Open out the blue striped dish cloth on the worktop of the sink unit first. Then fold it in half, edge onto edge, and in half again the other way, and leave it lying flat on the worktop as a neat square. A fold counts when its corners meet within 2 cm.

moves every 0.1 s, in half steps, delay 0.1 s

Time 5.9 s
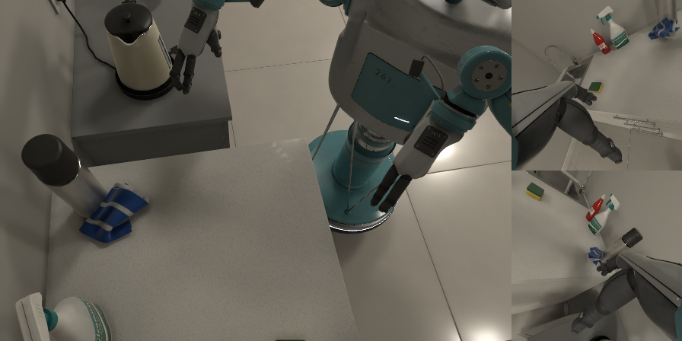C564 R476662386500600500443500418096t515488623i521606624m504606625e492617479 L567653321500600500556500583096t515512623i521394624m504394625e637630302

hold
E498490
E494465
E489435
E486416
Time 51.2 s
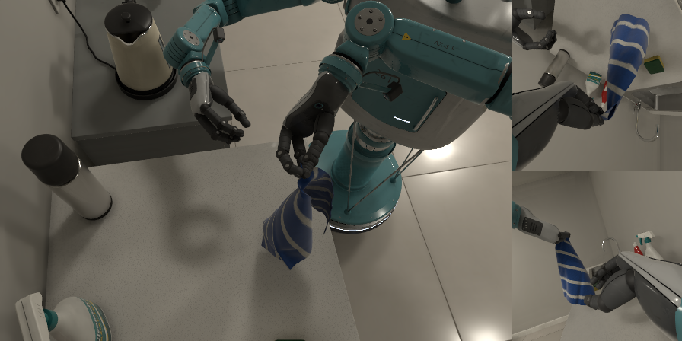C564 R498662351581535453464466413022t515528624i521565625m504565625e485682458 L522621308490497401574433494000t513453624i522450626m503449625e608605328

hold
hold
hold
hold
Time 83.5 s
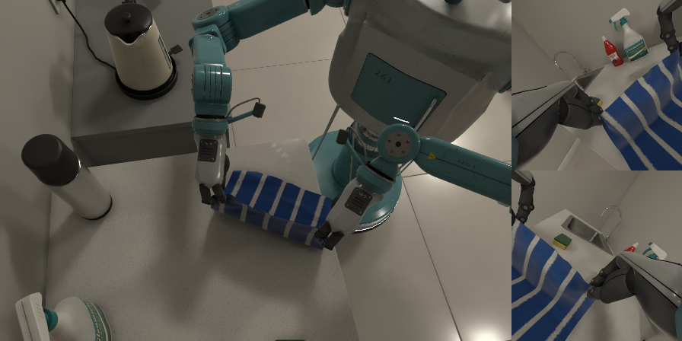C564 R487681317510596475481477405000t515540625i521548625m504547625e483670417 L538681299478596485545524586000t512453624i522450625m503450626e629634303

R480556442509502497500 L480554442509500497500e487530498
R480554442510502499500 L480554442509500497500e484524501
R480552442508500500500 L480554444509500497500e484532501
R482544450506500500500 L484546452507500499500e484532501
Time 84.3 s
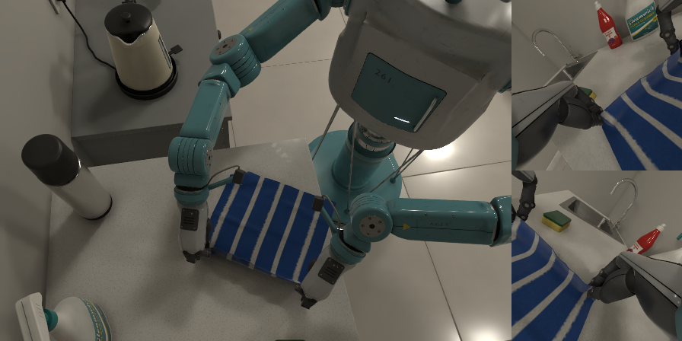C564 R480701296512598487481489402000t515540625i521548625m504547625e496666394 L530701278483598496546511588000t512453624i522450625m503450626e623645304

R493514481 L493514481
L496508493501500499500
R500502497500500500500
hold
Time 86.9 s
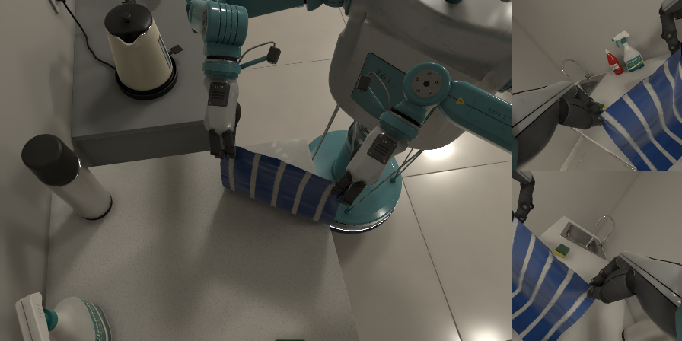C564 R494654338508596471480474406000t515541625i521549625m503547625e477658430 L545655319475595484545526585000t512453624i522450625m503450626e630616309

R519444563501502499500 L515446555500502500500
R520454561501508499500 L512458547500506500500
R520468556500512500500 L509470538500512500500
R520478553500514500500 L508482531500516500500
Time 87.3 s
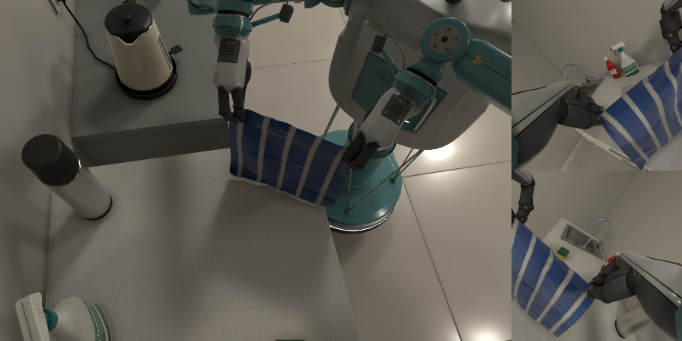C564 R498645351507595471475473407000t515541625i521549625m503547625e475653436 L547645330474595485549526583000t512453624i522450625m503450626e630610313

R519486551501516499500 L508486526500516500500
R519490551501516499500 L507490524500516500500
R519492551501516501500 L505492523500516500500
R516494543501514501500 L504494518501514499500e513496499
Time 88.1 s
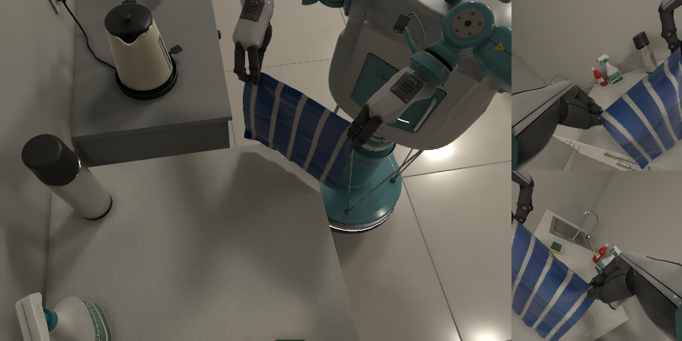C564 R503642366502596471460474412000t515541625i521549625m503547625e475649444 L549642337472596489563526573000t512453624i522450625m503449626e633609312

L500500500
hold
hold
hold
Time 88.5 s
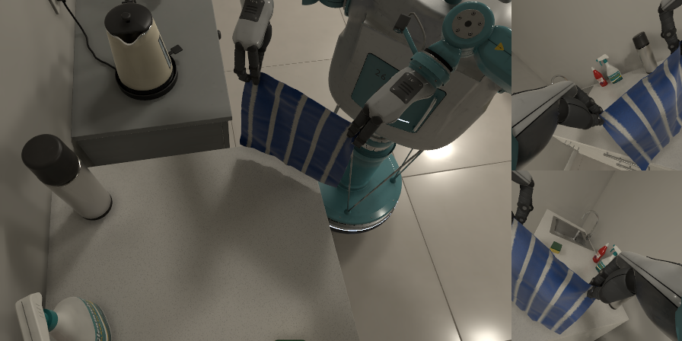C564 R503642366502596471460474412000t515541625i521549625m503547625e475649444 L549642337472596489563526574000t512453624i522450625m503449626e633609312

hold
hold
hold
hold
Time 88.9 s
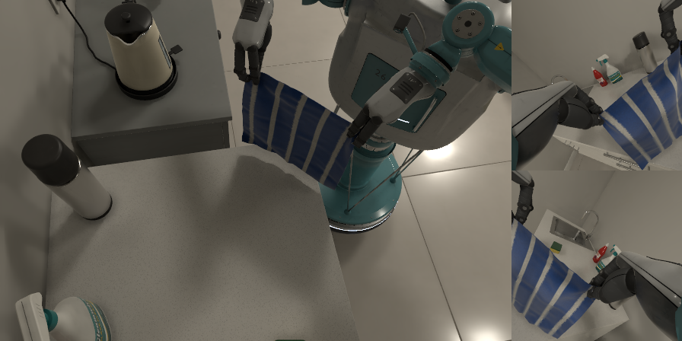C564 R503642366502596471460474412000t515541625i521549625m503547625e475649444 L549642337472596489562526574000t512453624i522450625m503449626e633609312

hold
hold
hold
hold
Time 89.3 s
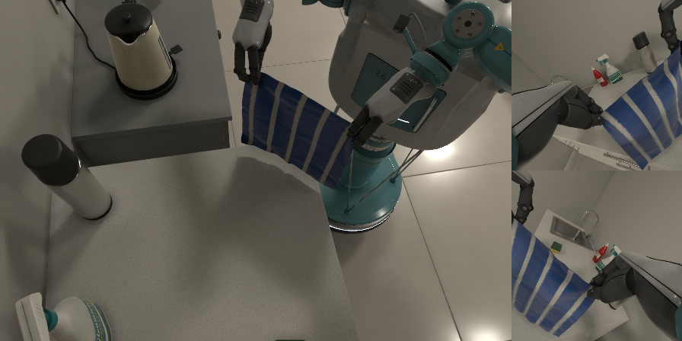C564 R503642366502596471460474412000t515541625i521549625m503547625e475649444 L549642337472596489562526574000t512453624i522450625m503449626e633609312

hold
hold
hold
hold
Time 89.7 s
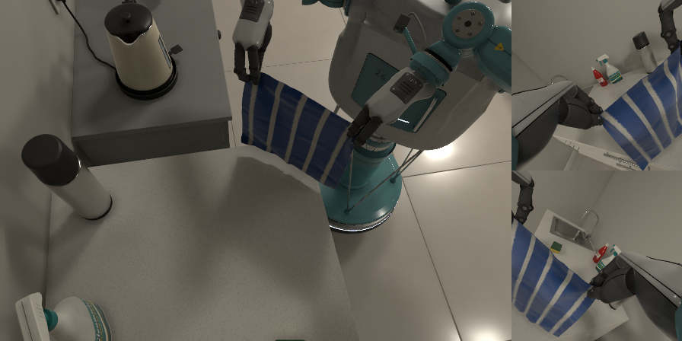C564 R503642366502596471460474412000t515541625i521549625m503547625e475649444 L549642337472596489562526574000t512453624i522450625m503449626e633609312

hold
hold
hold
hold
hold
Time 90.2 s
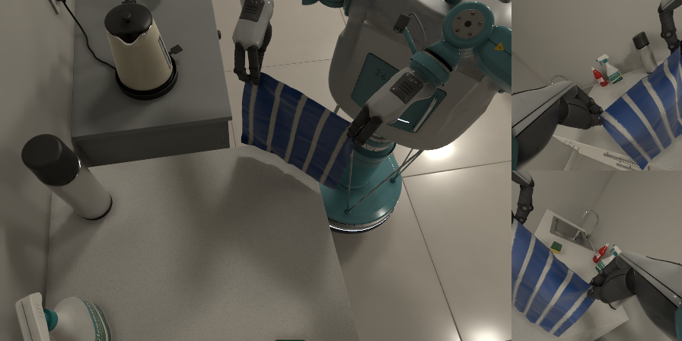C564 R503642366502596471460474412000t515541625i521549625m503547625e475649444 L549642337472596489562526574000t512453624i522450625m503449626e633609312

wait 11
R493504507500502500500 L493502507
R487508515 L484506512500502500500
R477516522500504500500 L474510517
R474522522 L469516516500504500500
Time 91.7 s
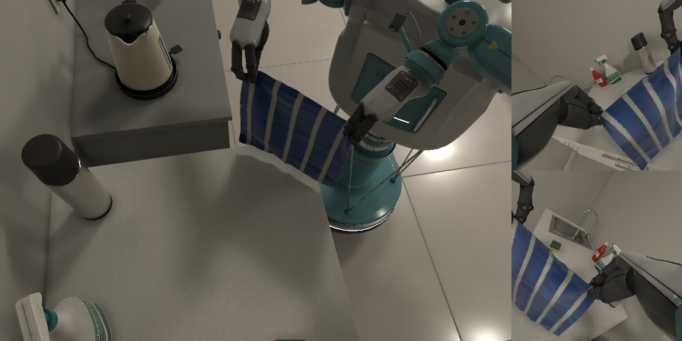C564 R501643369502596471459474412000t515541625i521549625m503547625e475650449 L546644339472596490563526573000t512453624i522450625m503449626e630609313

R474530511500502500500 L470524507
R476536495499502501500 L475530494500502500500
R482540481 L482534478
R488538473 L486536471
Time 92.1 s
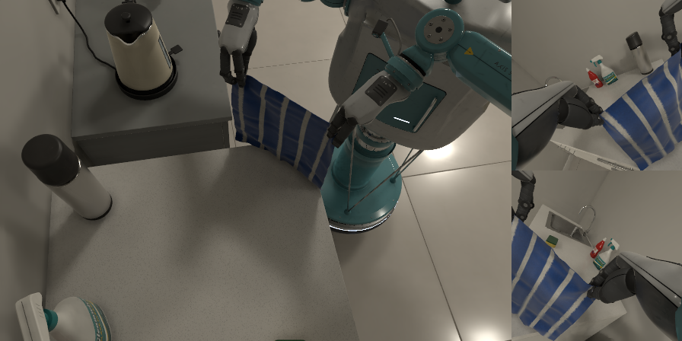C564 R496651368501596471458474413000t515541625i521549625m503547625e476653457 L541650338473596490564526572000t512453624i522450625m503449626e626613313

R488536464500498500500 L492536469500498500500
R488534459500496500500 L492534469500496500500
R487534455500492500500 L492532469500492500500e502512493
R484532452500490500500 L492530466500490500500
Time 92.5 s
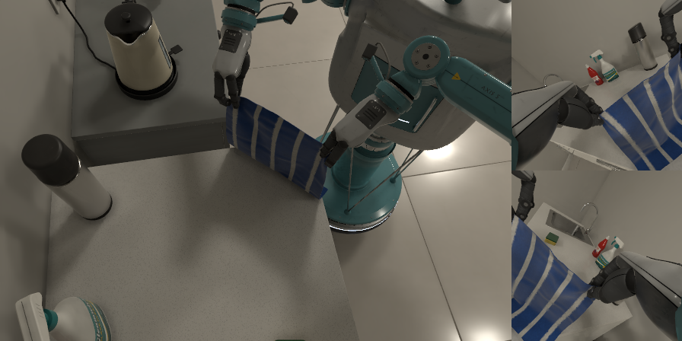C564 R493658360502596471461474412000t515541625i521549625m503547625e476657452 L539657332473596489562526574000t512453624i522450625m503449626e626617310

R482530450500490500500 L494530467500490500500
R483530447500490500500 L495530466499490501500
R484530449500490500500e502516470 L494528465499488501500
R484530449499490501500e502514470 L494530465500490500500
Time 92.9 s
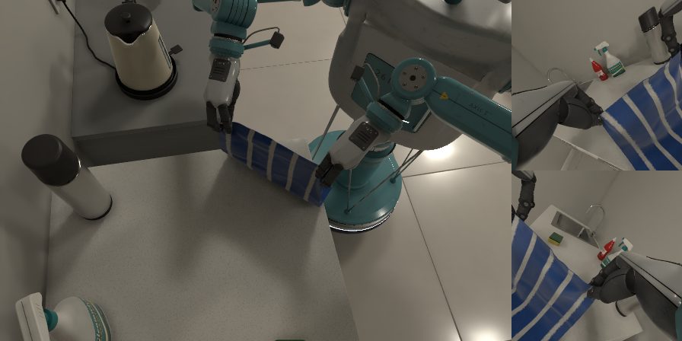C564 R490665349505596472468475409000t514541625i521549625m503547625e476662445 L537663324474596487556526579000t512453624i522450625m503450626e625621309

R485530445499492501500 L492534460500492500500
R486534439500494500500 L492538452500492500500
R486536436500494500500 L492538449500492500500
R487538438497494500500 L492538449500492500500
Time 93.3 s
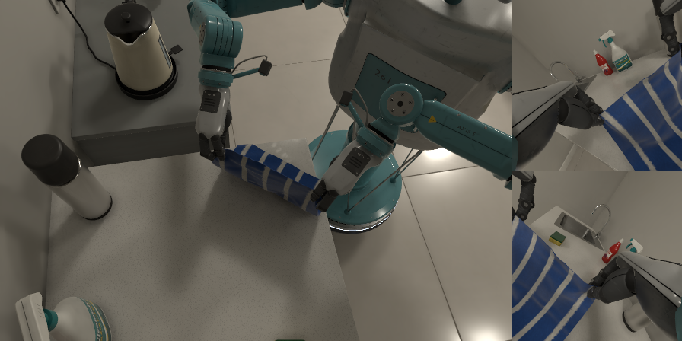C564 R486672336506596472473475407000t514541625i521548625m503547625e477666436 L536671314475596486551525582000t512453624i522450625m503450626e625626307

R487538438499494501500 L492540449499494501500e502524493
R487538438500494500500 L491542448500494500500e506522492
R487536438500494500500 L491540448503494500500e500522494
R487540440503496500500 L491542448504494499500
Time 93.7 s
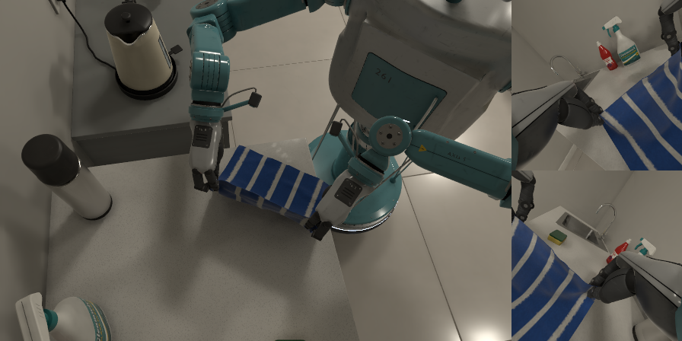C564 R484680323508596473478475406000t514541625i521548625m503547625e480669425 L534680303476596485548525584000t512453624i522450626m503450626e626631305

R485540442506498500500 L490540446504496499500
R488542445507498499500 L490544449506498497500
R488542445507498499500 L490544449507498496500
R487542443507498499500 L488544447507498496500
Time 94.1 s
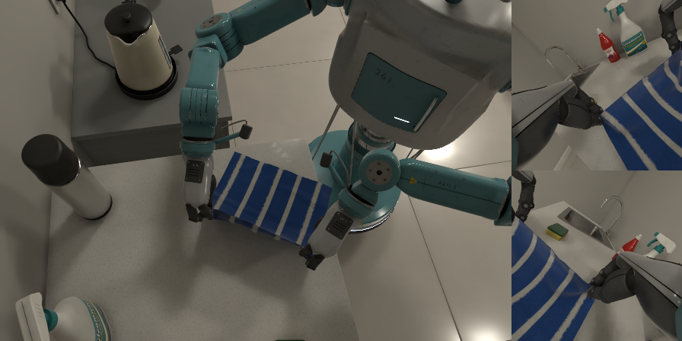C564 R481689311510597478479480404000t514541625i521548625m503547625e485670413 L532689292479597489546520586000t512453624i522450626m503450626e625637304

R488542445508498500500 L488542447509498497500
R487540446508498500500 L488542450507498499500
R489536455507500499500 L489536457506500497500e484516504
R491530462504500499500 L491530464506500497500
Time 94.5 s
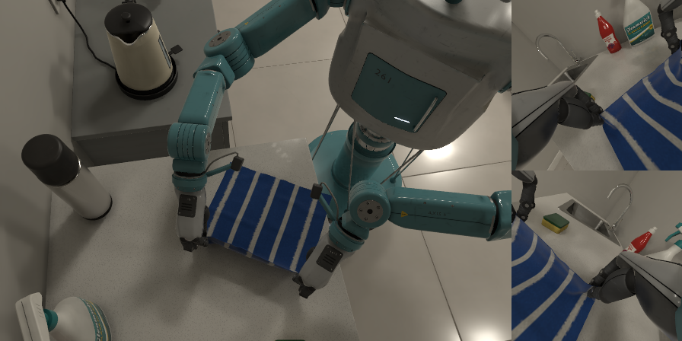C564 R478698300511598484480487403000t514541625i521548625m503547625e491668400 L529698282482598495546513588000t512453624i522450626m503450626e622643305

R491524467506500500500 L492524469504500499500
R492522472506502500500 L492526472504500499500
R495520477 L493520476504500499500
R495514483503500500500 L495514483
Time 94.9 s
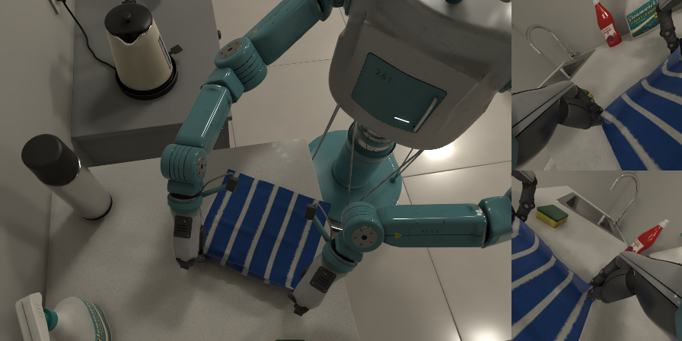C564 R477703294512599488480490403000t514541625i521549625m503547626e498665391 L528703276484599498546509588000t512453624i522450626m503450626e619646306

R497506491 L497506491
L501502496500500500500
L500500500
hold
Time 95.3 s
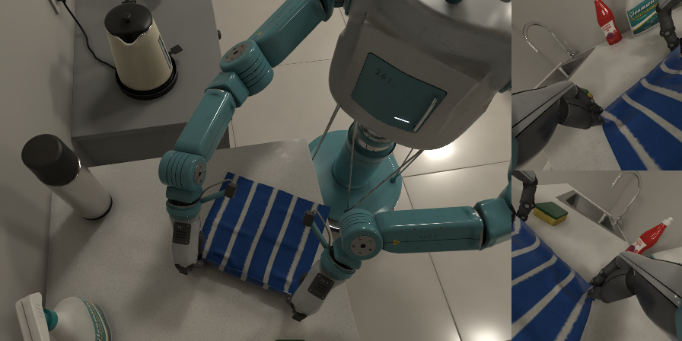C564 R476704293512599489480491402000t514541625i521548625m503547626e500663389 L527704275484599499546509588000t512453624i522450626m503450626e619647306

hold
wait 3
R503488509499502501500 L503488509
R505474517496502501500 L507472519499498501500
R509460533494500500500 L509456533494498503500
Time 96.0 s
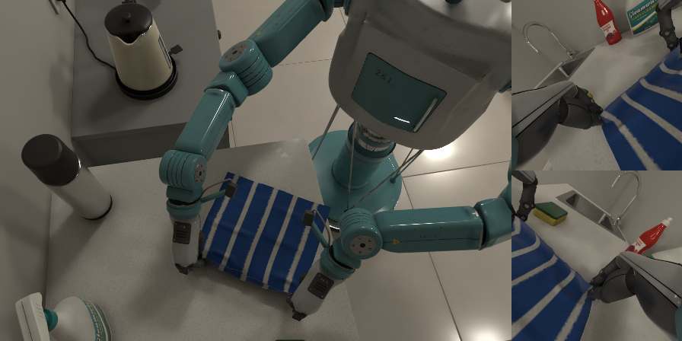C564 R477702294511599488480490403000t514541625i521548625m503547626e497665392 L528702276484599498546509588000t512453624i522450626m503449626e620645305

R513450543493498501500 L515448544494500503500
R519452554493500501500 L519450554494500503500e523462495
R522458563494500500500 L522458563494500503500e521466496
R523468570494500500500e460510574 L523468567494500503500e516472499
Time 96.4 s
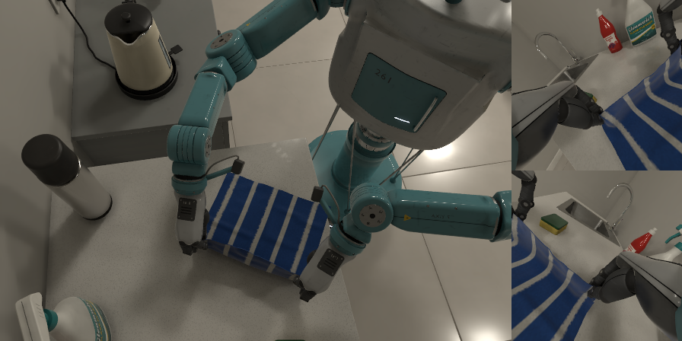C564 R480692304510598483480485403000t514541625i521548625m503547626e488669406 L531692286481598494545515588000t512453624i522450626m503449626e625638304

R524478571494500500500e465510579 L524478571494500503500e511478500
R527490574494498500500 L526490573494498503500
R527502574493498498500 L527504574494500503500
R524516571493500498500 L524514571494500503500
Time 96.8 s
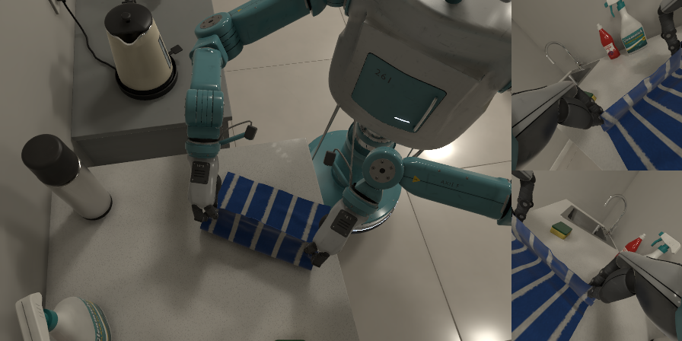C564 R486688319509597478480480404000t514541625i521548625m503547626e481672423 L536688301478597489544520587000t512453624i522450626m503450626e627636304

R523526567493500501500 L523524567494500503500e483506505
R520530561493500501500 L519532563496500501500e480508505
R519532554494498500500 L517534555496500501500e476516507
R515532544 L515532544e480516505
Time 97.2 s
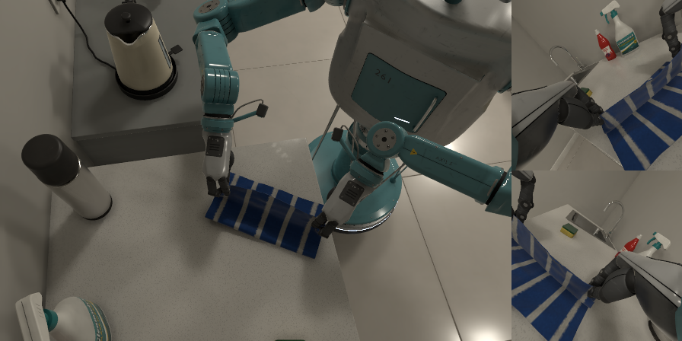C564 R490694333508596472480474405000t514541625i521548625m503547626e480675439 L541693315476596485544525586000t512453624i522450626m503450626e623638305

R511530534 L514530534
R509530527 L511530528
R509530524 L508532526
R507526519 L507526519
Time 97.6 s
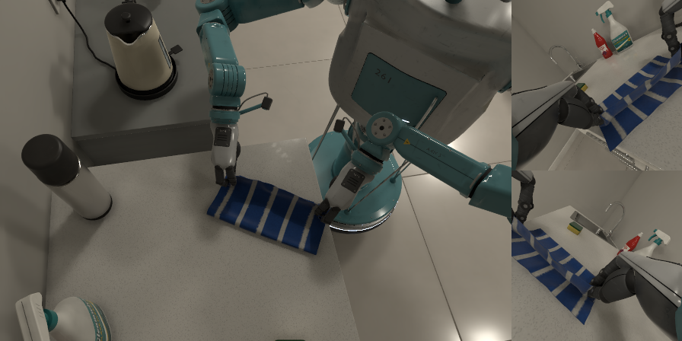C564 R493700340508596472481474405000t514541625i521548625m503547626e481677447 L544700322476596484544526586000t512453624i522450626m503450626e620642306

R504520516 L505520514
L503510509
hold
hold
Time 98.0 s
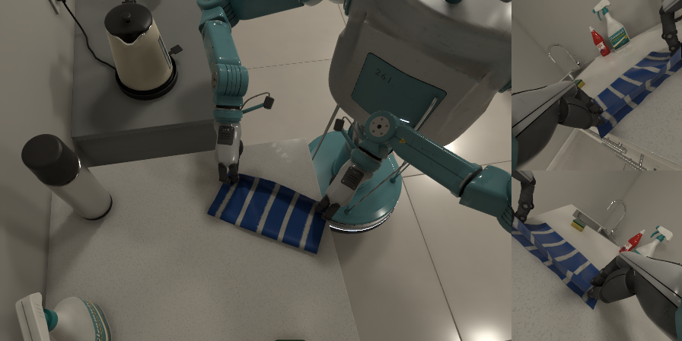C564 R494703342508596472481474405000t514541625i521548625m503547626e481677449 L545703325476596484544525586000t512453624i522450626m503450626e619644306

hold
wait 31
R499502496 L497500494
R497502491 L496500490
R496500490 L496500490
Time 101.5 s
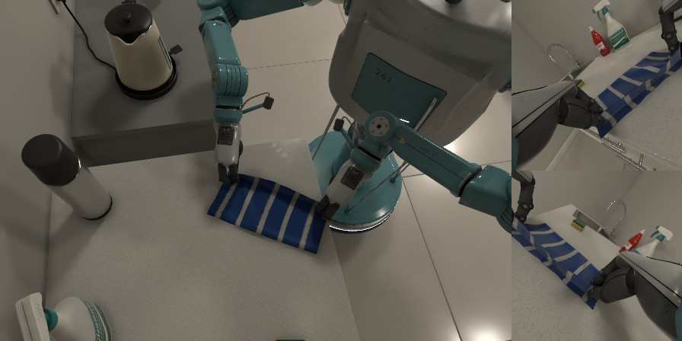C564 R493704342508596472481474405000t514541625i521548625m503547626e481677449 L544703324476596484544525586000t512453624i522450626m503449626e619644306

R496500493i496473484 L496500493t508464478
R497498497t505530485i497482491m501493495 Lt506475486i496519490m501508494
Rt502507496i499500498m501506499 L499498499t504498497i498499499m501495499
R500498500t501491500i500512501m501514500 Lt503515501i499489500m501489500
